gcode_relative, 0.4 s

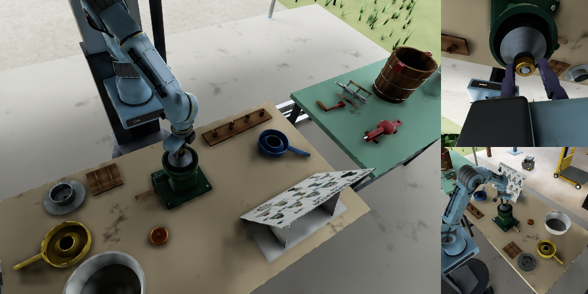R 533 25 236, -1 0 -100, 47 -88 -1, 36. Base. Camera 1032 -191 973, -48 36 -80, 50 86 9

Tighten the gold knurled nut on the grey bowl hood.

G91 G1 X-8.0 Y-10.4 Z0.2 A-0.1 B0.0 C47.2 S36.0
